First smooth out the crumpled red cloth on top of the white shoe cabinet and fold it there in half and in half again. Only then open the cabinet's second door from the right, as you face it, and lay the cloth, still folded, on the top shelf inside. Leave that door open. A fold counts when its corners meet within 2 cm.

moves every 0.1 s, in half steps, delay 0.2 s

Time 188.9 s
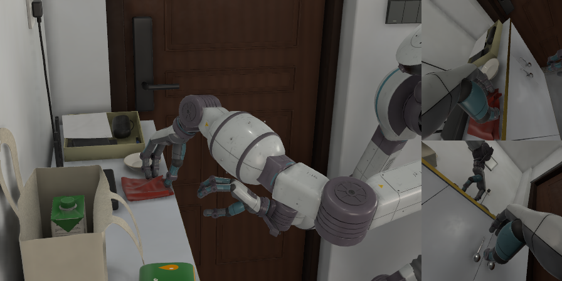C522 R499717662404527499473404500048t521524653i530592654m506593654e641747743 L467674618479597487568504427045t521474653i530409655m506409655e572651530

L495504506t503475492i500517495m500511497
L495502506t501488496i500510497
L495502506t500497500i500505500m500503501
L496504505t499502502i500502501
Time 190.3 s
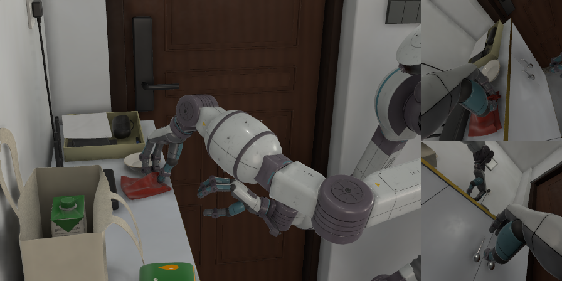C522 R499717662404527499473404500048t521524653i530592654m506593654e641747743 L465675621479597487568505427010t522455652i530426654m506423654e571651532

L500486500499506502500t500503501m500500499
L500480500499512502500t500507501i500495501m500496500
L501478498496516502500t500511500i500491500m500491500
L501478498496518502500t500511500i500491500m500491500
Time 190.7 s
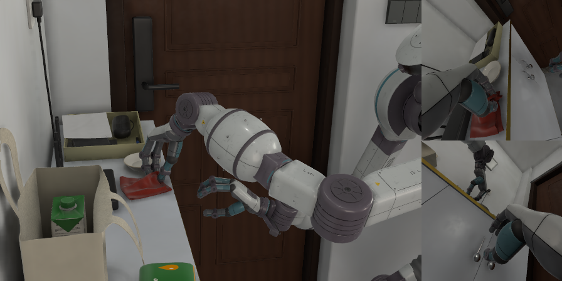C522 R499717662404527499473404500048t521524653i530592654m506593654e641747743 L465673621478597487565505425014t522458653i530424654m506424654e571650532

L500480500497516500500m500494500
L500486500497512500500
L500492500499508502500
hold
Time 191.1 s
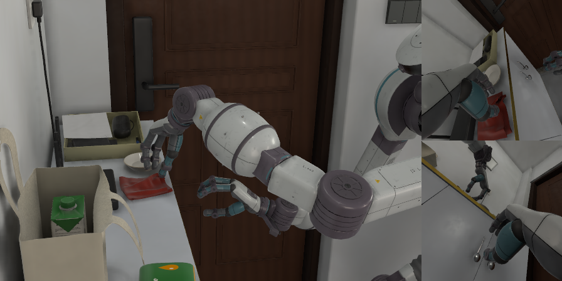C522 R499717662404527499473404500048t521524653i530592654m506593654e641747743 L465668621476596488556504417035t522469653i530414654m506414654e570649533

hold
L500500500
hold
L503500500500502500500t500497500i500503500m500503500
L507502498499506502500t500494499i500503499m500502499
L511502496496512505500t500498500i500501500m500501500
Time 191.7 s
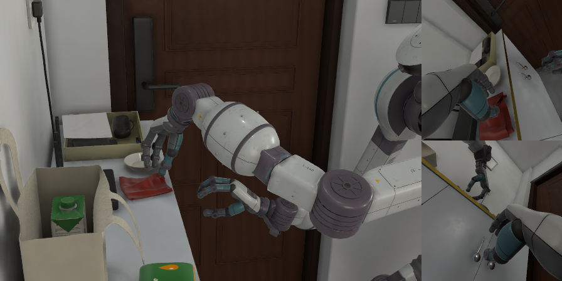C522 R499717662404527499473404500048t521524653i530592654m506593654e641747743 L465667621475596488554504416035t522470653i530414655m506414654e570648533

L514502495494516508500t500498500i500501500
L516502495494518508500t501492498i500505499m500503499
L516504495494518508500t500501500i500500501m500501500
L511508496495516506500t500499500i500501500
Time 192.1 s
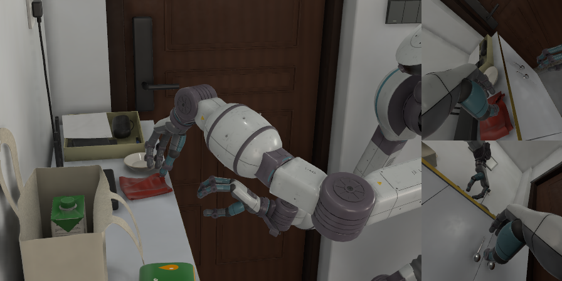C522 R499717662404527499473404500048t521524653i530592654m506593654e641747743 L467668620470595488547503412030t522466653i530416654m506415654e572649531

L505514496t499505501i500498501m500500501e505502491
L503516500
L502514501
L500508500500502500500
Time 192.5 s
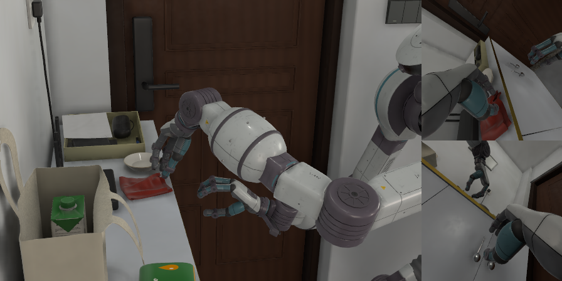C522 R499717662404527499473404500048t521524653i530592654m506593654e641747743 L469669619465593488537502407027t522465653i530418654m506417654e573651528

hold
hold
hold
L500502500
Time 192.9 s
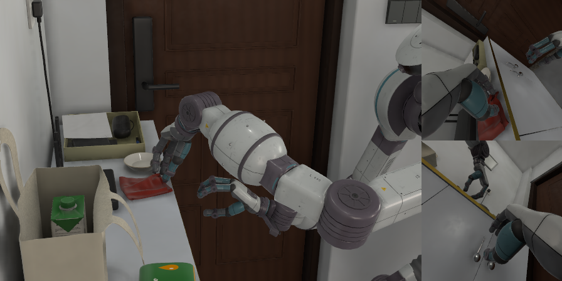C522 R499717662404527499473404500048t521524653i530592654m506593654e641748743 L470671619465593488536502407029t521467653i530417655m506417654e574652528

L498506499
L498508499
L498506499
L500506500
L500506500
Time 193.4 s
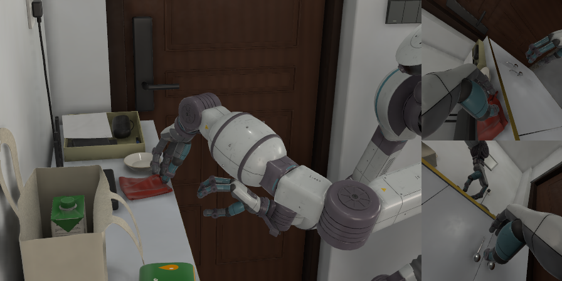C522 R499717662404527499473404500048t521524653i530592654m506593654e641748743 L469672619465593488536502407029t521467653i530417655m506417654e574652528

L500508500
L500506500
L500506500
L500506500
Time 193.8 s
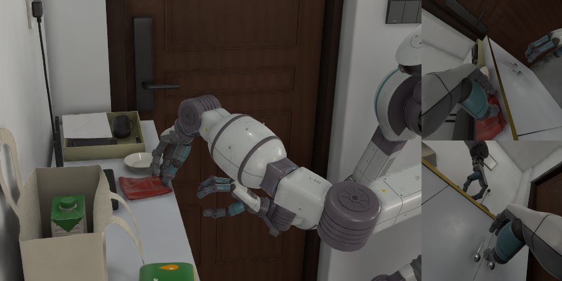C522 R499717662404527499473404500048t521524653i530592654m506593654e641748743 L469674619465593488536502407029t521467653i530417655m506417654e574653527

L500508500
hold
L497508500500498500500t500502500i500497500m500498500
L496508502498494499500
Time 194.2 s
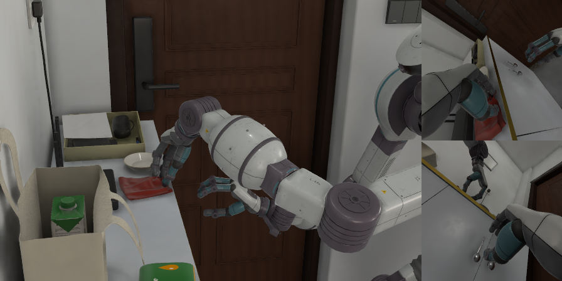C522 R499717662404527499473404500048t521524653i530592654m506593654e641748743 L469674619465593488536502407029t521467653i530418655m506417654e574654527

L496508502498494499500t500503500i500494500m500497500
L495508504498494499500t500503500i501493500m500497500
L495508504500492500500t500503500i501491501m500497500
L494508505500492500500t500503500i501490501m500497500
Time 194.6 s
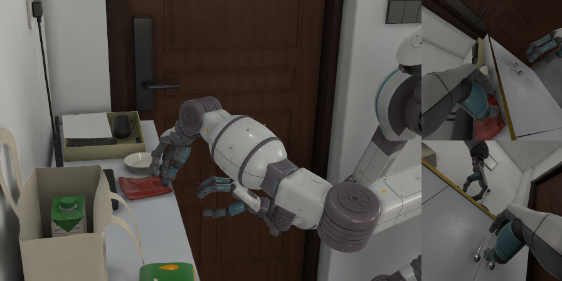C522 R499717662404527499473404500048t521524653i530592654m506593654e641748743 L469674619465593487539502408032t521469653i529418654m506415654e574654528

L496508505498494499500i500490501
Li500491501
hold
Li501494502
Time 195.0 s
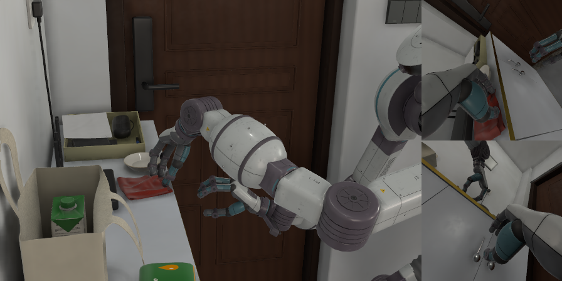C522 R499717662404527499473404500048t521524653i530592654m506593654e641748743 L469674620466593486543502410040t521472653i530412654m506412654e573653528

L497508500
L497508500
Li501496501
L497502500500500500500
hold
Li500498500
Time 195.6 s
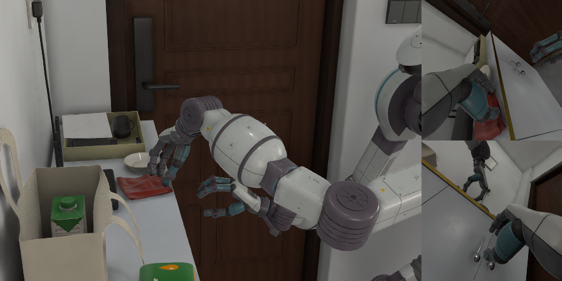C522 R499717662404527499473404500048t521524653i530592654m506593654e641748743 L469674620466593486543502410042t521472653i530410655m506411655e573653528

L500496500i499500500
L497486500498500499500
L494472498500500497500i500503500
L488462496501498496500i500503499m500501500
